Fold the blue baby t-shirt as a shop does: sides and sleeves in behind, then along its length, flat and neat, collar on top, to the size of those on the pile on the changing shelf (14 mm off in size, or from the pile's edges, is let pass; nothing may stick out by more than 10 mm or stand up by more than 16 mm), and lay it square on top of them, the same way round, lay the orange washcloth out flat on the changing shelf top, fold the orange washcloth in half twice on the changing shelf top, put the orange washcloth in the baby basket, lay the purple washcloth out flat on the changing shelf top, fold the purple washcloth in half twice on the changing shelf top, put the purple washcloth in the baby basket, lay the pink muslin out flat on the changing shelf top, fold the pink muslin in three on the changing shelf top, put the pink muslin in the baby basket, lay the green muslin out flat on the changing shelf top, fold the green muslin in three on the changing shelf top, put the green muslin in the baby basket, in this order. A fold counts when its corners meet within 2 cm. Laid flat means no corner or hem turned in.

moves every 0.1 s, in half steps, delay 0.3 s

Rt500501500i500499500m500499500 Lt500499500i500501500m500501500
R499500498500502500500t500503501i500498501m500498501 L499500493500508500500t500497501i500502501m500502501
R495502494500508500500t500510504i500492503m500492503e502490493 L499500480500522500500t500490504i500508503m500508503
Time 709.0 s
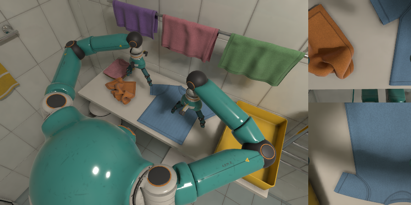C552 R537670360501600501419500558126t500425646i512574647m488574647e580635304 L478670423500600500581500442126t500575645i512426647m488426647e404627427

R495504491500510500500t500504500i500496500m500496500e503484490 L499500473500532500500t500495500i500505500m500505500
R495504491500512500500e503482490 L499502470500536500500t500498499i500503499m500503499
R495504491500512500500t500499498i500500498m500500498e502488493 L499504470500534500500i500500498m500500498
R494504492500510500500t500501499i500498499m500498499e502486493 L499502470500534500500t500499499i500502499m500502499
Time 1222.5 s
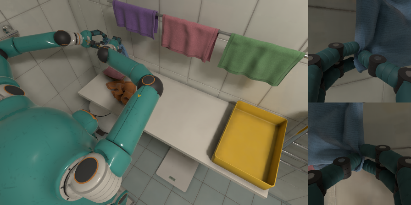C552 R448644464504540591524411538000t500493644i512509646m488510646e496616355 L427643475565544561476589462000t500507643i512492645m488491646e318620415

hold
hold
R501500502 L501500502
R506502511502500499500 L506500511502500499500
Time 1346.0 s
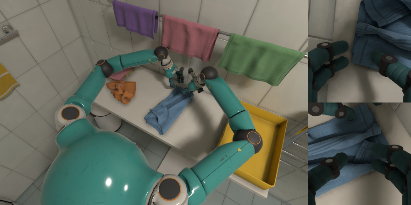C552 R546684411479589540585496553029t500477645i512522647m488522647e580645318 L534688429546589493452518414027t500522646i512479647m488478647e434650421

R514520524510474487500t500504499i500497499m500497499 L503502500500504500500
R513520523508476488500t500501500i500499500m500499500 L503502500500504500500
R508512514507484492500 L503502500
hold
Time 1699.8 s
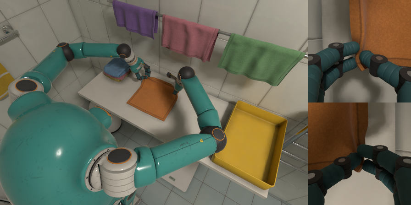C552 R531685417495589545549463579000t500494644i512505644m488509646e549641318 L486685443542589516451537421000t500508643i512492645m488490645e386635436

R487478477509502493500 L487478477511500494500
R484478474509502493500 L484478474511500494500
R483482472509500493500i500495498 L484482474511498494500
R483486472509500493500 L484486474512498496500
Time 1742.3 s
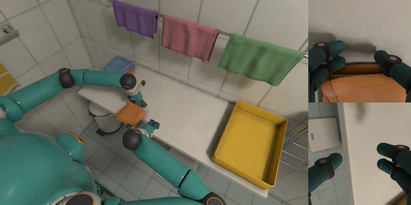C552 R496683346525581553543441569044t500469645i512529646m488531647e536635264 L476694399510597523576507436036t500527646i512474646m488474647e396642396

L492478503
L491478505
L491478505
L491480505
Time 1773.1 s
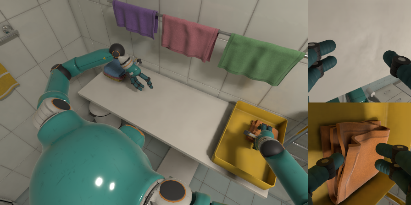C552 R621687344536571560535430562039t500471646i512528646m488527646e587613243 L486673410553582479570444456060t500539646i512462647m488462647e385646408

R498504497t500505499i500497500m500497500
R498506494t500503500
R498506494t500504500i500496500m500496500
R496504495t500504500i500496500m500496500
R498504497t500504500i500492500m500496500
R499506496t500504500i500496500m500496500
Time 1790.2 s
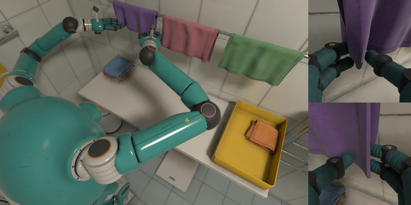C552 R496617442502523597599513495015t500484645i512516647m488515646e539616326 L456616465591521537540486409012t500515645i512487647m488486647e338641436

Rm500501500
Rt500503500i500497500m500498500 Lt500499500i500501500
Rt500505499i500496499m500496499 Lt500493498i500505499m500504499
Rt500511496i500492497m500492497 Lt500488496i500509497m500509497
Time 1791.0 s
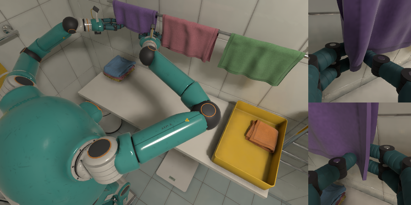C552 R496617442502523597599513495001t500492642i512509644m488509644e539616326 L456616465591521537540486409002t500509643i512490645m488489645e338641436

hold
Rt500508497i500494498m500494498
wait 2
Rt500509496i500493497m500493497
hold
R499500498 L499500498498500501500
R493502488494498505500 L491504489492498503500
R487506474486498508500 L484506477488498507500
R482508468485498510500 L481508469486496511500
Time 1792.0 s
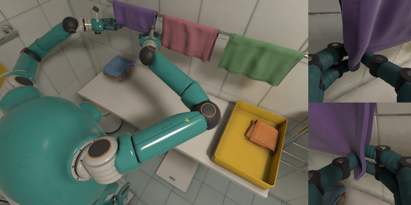C552 R496617442502523597599513495000t500492643i512508645m488508645e539616326 L456616465591521536540486409001t500508643i512491645m488490645e338641436

R482510468485498510500 L481508469484496512500
R482512468483500511500 L481510469483498511500
R481512467485500510500 L479510471485498510500
R481514467485500510500e501480489 L478512469486498511500
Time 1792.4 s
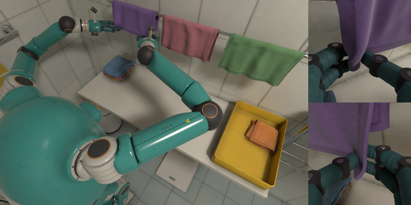C552 R492619436499532595598519495000t500492643i512508645m488508645e540612324 L452618459588532536543479412001t500508643i512491645m488490645e336637436

R481514467483500508500 L478514466486496511500
R481514464483500508500 L478514466486496511500
R479514463483500508500 L478514466486498511500
R480516462483502508500 L477516465486498511500
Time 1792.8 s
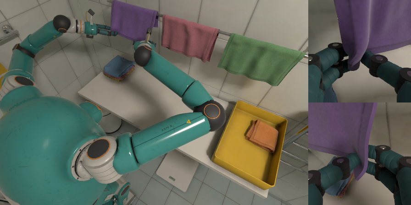C552 R488622428496543590596525492000t500492643i512508644m488508645e540609322 L447621453584542534547473416000t500508643i512491645m488491644e333633435

R480518465485502507500 L478518466487498510500
R488512479 L485512478492498506500
hold
R502500499498500501500
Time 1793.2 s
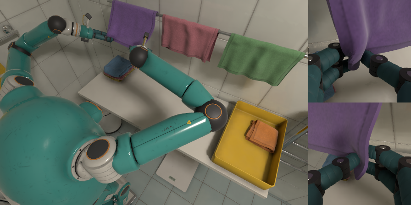C552 R484625421494551586595530488000t500492643i512508644m488507644e540607320 L443624446580551531550470419000t500508643i512492645m488491645e331631434

hold
hold
hold
hold
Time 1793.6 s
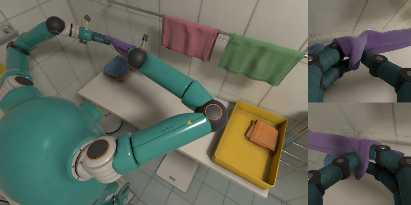C552 R483626419494554584594531487000t500492643i512508644m488507645e540607320 L442626444579553530551468420000t500508643i512492644m488491644e330630434

hold
hold
hold
hold
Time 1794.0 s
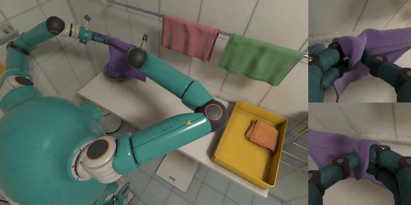C552 R483626419494554584594531487000t500492643i512508644m488507645e540607320 L442626444579553530551468420000t500508643i512492644m488491644e330630434

hold
hold
hold
hold
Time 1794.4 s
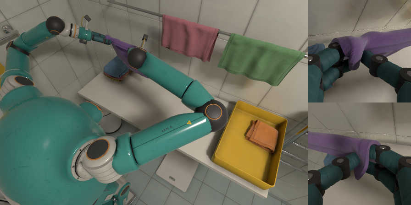C552 R483626419494554584594531487000t500492643i512508644m488507645e540607320 L442626444579553530551468420000t500508643i512492644m488491644e330630434

hold
hold
hold
hold
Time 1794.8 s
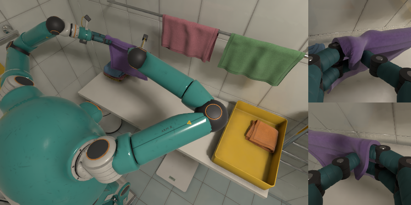C552 R483626419494554584594531487000t500492643i512508644m488507645e540607320 L442626444579553530551468420000t500508643i512492644m488491644e330630434

hold
hold
hold
hold
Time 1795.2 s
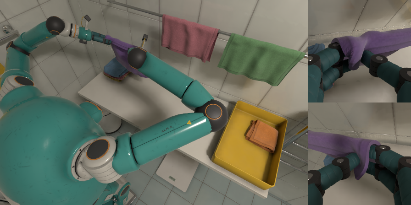C552 R483626419494554584594531487000t500492643i512508644m488507645e540607320 L442626444579553530551468420000t500508643i512492644m488491644e330630434

hold
hold
hold
hold
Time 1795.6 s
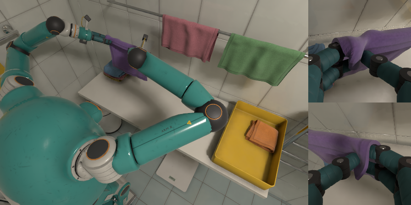C552 R483626419494554584594531487000t500492643i512508644m488507645e540607320 L442626444579553530551468420000t500508643i512492644m488491644e330630434

hold
hold
hold
hold
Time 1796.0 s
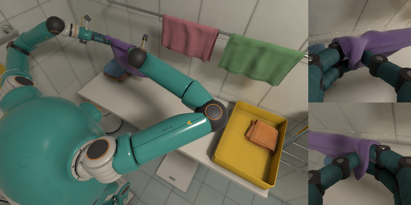C552 R483626419494554584594531487000t500492643i512508644m488507645e540607320 L442626444579553530551468420000t500508643i512492644m488491644e330630434

hold
hold
hold
hold
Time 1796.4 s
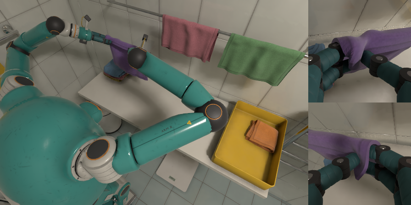C552 R483626419494554584594531487000t500492643i512508644m488507645e540607320 L442626444579553530551468420000t500508643i512492644m488491644e330630434

hold
hold
hold
hold
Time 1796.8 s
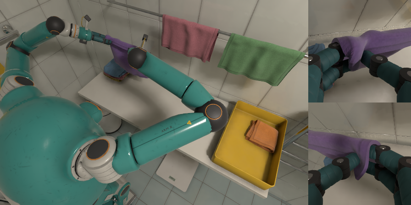C552 R483626419494554584594531487000t500492643i512508644m488507645e540607320 L442626444579553530551468420000t500508643i512492644m488491644e330630434

hold
hold
hold
hold
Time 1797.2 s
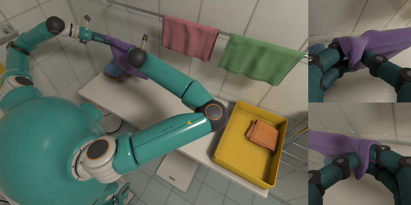C552 R483626419494554584594531487000t500492643i512508644m488507645e540607320 L442626444579553530551468420000t500508643i512492644m488491644e330630434

hold
hold
hold
hold
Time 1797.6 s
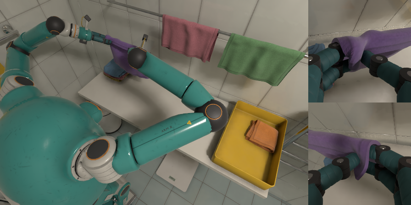C552 R483626419494554584594531487000t500492643i512508644m488507645e540607320 L442626444579553530551468420000t500508643i512492644m488491644e330630434

hold
hold
hold
hold
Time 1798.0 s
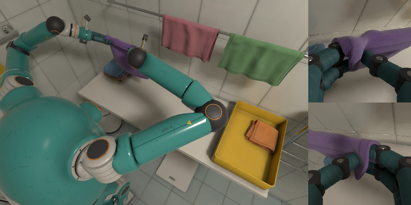C552 R483626419494554584594531487000t500492643i512508644m488507645e540607320 L442626444579553530551468420000t500508643i512492644m488491644e330630434

hold
hold
R522504495502500499500 L520502497
R542506489 L541506490
R554510485502500499500 L550510486503498500500
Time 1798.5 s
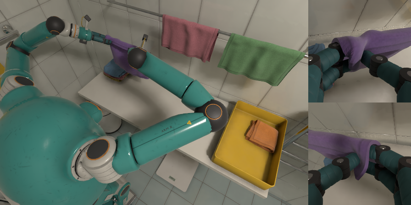C552 R483626419494554584594531487000t500492643i512508644m488507645e540607320 L442626444579553530551468420000t500508643i512492644m488491644e330630434

R551510487 L548510487
R547512491502500499500 L545512492
R543514496503500498500 L540514499502498499500
R541518500e506506469 L538518503503498498500
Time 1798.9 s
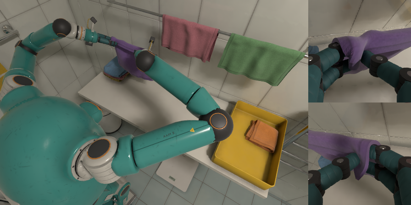C552 R491628417494553585594531488000t500492643i512508644m488507645e542608313 L450627441579553531552469420000t500508643i512492644m488491645e337631437

R541518503503502498500e504504473 L537518504
R541520506 L536522507504500499500
R542524508 L536524510
R542530510503502498500 L536530513504500499500
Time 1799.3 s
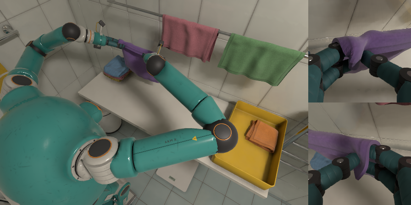C552 R500631416495552585595529488000t500492643i512508644m488507644e544610305 L460631441579552532552470420000t500508643i512492644m488491645e349635441

R540528512 L536528513
R537528514503500498500 L532528515503498498500
R537528517503500498500 L531528516
R534530517503502498500 L529530520503498500500
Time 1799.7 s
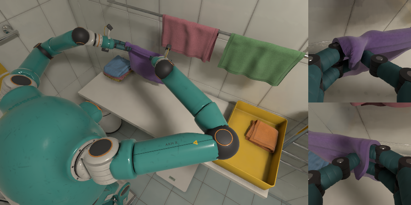C552 R508637418496551586595529488000t500492643i512508644m488507644e545613302 L468637443579551533552472419000t500508643i512492644m488491644e356639441

R532528521503502498500 L527528522504498499500
R532528523503502498500 L526528526
R532528528502502496500 L526528530504498499500
R532526531502502496500 L529528533
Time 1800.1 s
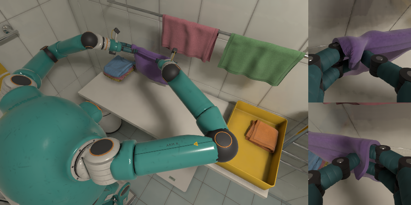C552 R515643422497549587595528488000t500492643i512508644m488507644e545617302 L474642446579549535553473419000t500508643i512492644m488491644e360644441

R532526531503502498500 L526526533504498499500
R527526524503502498500 L521526527
R518528516502502496500 L514528517
R508528501499502498500e501508502 L502528503
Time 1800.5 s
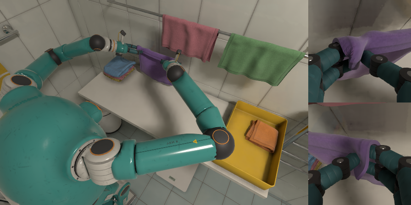C552 R520647427498548588596526488000t500492643i512508644m488507644e545620305 L480647452579548537553474419000t500508643i512492644m488491644e363646440

R498528488497502502500e502504493 L491528492498500501500
R490526477495502504500 L485528481495500504500
R488526472494500502500 L480526475494498505500
R486530470490500503500 L479530473492498506500
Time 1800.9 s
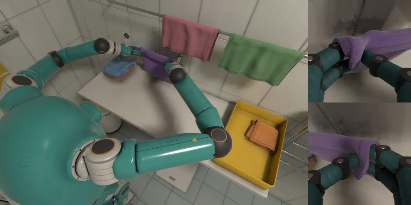C552 R522654429499548587596526487000t500492643i512508644m488507644e545624307 L482654453579548537553474420000t500509643i512492644m488491644e365651439

R488530472488502504500 L480530475491498507500
R488528472488502504500 L482528474489498509500
R486526470487502506500 L480528472489498509500
R485528468487502506500 L480528472489498509500t500490496
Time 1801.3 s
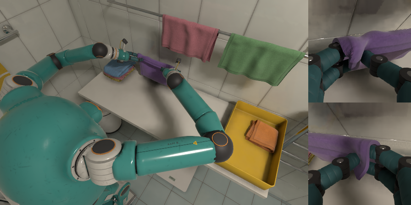C552 R519660423498554584595528485000t500492643i512508644m488507644e545625304 L478659448577554535555472422000t500509643i512492644m488491645e362653438

R483528470487502506500 L479528473489498512500
R485530468487502506500 L478528472487498510500
R485530468487502506500 L480528472489498509500i500507498m500508498
R485530468485502504500 L480530472487498510500
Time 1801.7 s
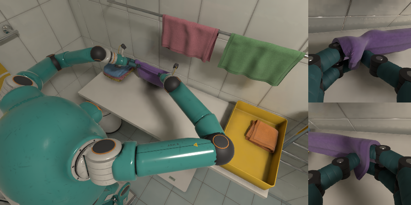C552 R515665418496560580593531481000t500492643i512508644m488507644e546624303 L474665442573560532558469424000t500508643i512492644m488491645e362654438

R486530470484502505500 L480530472489498512500m500508497
R486532470485502507500 L480532472486498511500t500488495i500507497m500508496
R485532471485502507500e500496497 L480534472486498511500
R485532471485502507500 L480534472486498511500i500507497
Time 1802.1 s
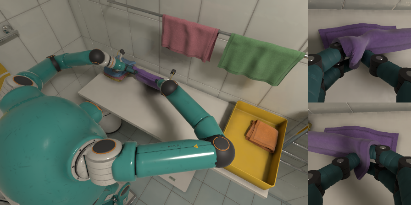C552 R511671411494568573592533477000t500492643i512508644m488507644e546625301 L470671436569568527561467428000t500509644i512493645m488491645e361655437

R486532470484502505500 L479534473489498512500m500509497
R486534470482502507500 L482534474489498512500
R485532471483502508500 L480532472486498511500i500508497
R485534471482502507500 L480532472484498512500t500487494m500509496
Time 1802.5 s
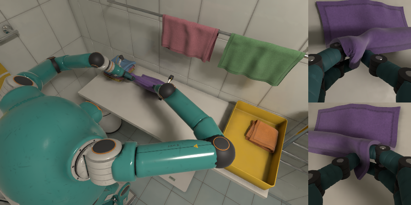C552 R507678405491575566589535472000t500492643i512508644m488507644e546625301 L466678429563575521564465432000t500509644i512493645m488492645e361657437

R485534468481502505500 L480534472486498514500
R485532468479500506500 L480534472484498515500
R483532470479500506500 L480534472484498515500
R486530473479502506500 L480530475484498515500
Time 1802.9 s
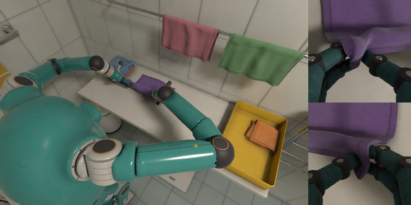C552 R503685398488582556587536466000t500492643i512507644m488507644e546626301 L462685423556582514568464436000t500509644i512494645m488492646e360659436

R486528473479502506500 L480526475485498517500
R488522476481502505500 L483522475487498516500
R490520477483502504500 L485520478488498514500
R491518479483502504500 L485518481487498513500
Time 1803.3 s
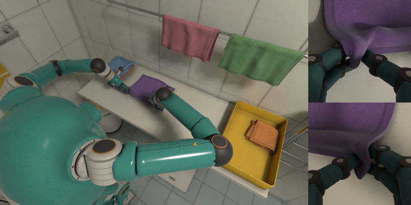C552 R499691392484588544585535461000t500492643i512507644m488507644e546627303 L458691417547588504573465441000t500509644i512494645m488492646e361661435

R492514481484502505500 L488514484489500512500
R496508488490500503500 L490508490493500508500
hold
hold
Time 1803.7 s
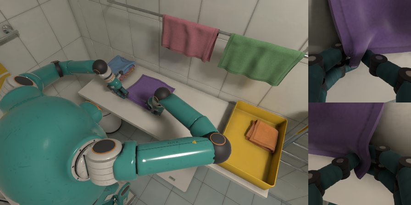C552 R496696387480593532583533455000t500492643i512507644m488507644e545628305 L455695411537593496577467445000t500509644i512494645m488493646e364662434

hold
R506500498498500497500t500507497i500495498m500496498 L497500502501500504500t500488494i500506497m500507496
R508500497496502495500t500506498i500496499m500497499 L495500504t500495497i500500499m500502498
R510500497496502495500t500503499i500499500m500499500 L494500505502498506500t500504500i500493501m500495500
R510500497496500495500t500497500i500504501m500506501 L492500506t500506501i500492502m500493501
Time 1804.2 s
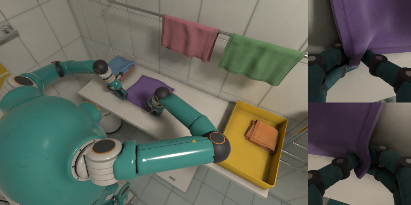C552 R496696386480593529583532454000t500491643i512508644m488507644e545628306 L454696411535594495577468445000t500509644i512494645m488493646e364662435

R510500497496500495500t500491501i500510501m500512502 L492498506501498504500t500509501i500487502m500489502
R506498498t500493502i500508501m500509502e500488503 L494498505501500504500t500507501i500493501m500493501
R506498498498502497500t500490501i500511501m500511501 L495498504502500506500t500508500i500492500m500492500
R506496498498502497500t500495501i500505501m500505501 L495496504t500503500i500497500m500497500
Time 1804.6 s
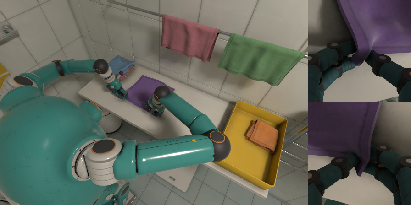C552 R498696385483595527583528453007t500487644i512512646m488511645e545627306 L453695412532595496579471446013t500516645i512486647m488486646e365661435

R506494495t500494500i500506500m500506500 L495492504t500503500i500495500m500495500
R508486497 L495488507t500503500i500496500m500496500
R509480498501498502500t500496500i500503500m500503500 L495482507499500498500
R507476499t500498500i500502500m500502500 L495478507
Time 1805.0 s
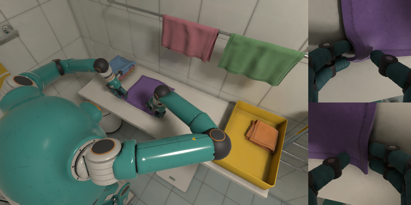C552 R499695384485595526583526451024t500479646i512520647m488520647e545626307 L452695413529596497580474446026t500522646i512480647m488480647e365660436

R507474499501500502500 L497474505500500497500
R506472501503500500500 L499472506
R505470503504500502500 L499468506500500497500
R505470503 L501468507500500497500
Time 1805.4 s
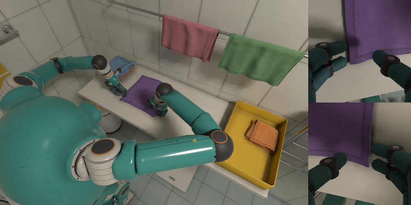C552 R501690384484595526583528452031t500475646i512524647m488524647e545623304 L450690414531595497579473446032t500525646i512476647m488476647e364657437

R504480505 L501480504
hold
hold
R500500500502500499500
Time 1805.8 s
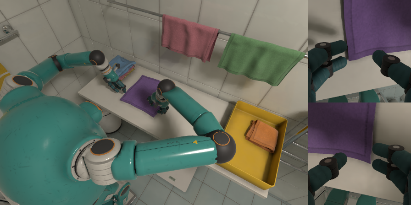C552 R502684384483594528583529453032t500475646i512524647m488524647e545620303 L451684415532595497579471445032t500525646i512476647m488476647e364654438

hold
hold
hold
hold
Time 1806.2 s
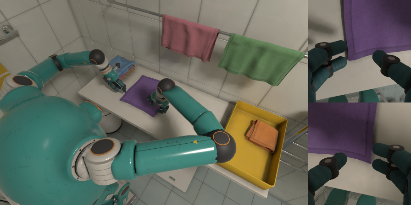C552 R502684385483594529583529453032t500475646i512524647m488524647e545620303 L451684415532595497579472446032t500525646i512476647m488476647e364654438

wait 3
R506496511502488496500 L509496511506512501500
R511490520504476489500 L515490522513524500500
R513488526507472487500 L518490526514528499500
R511490527507472487500 L518492526513528500500t500499500
R514492527507472487500 L518492526514528502500
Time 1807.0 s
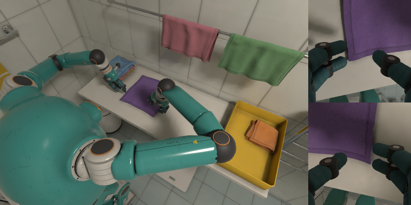C552 R502684385484594528585528456032t500475646i512524647m488524647e545620303 L451684416532595498577473442032t500525646i512476647m488476647e365654438

R514494527507472487500 L518492526516528500500
R514496527506472488500 L518494526514528499500
R513496526506472488500 L518496526514528502500
R511496527507472487500 L517496528514528502500
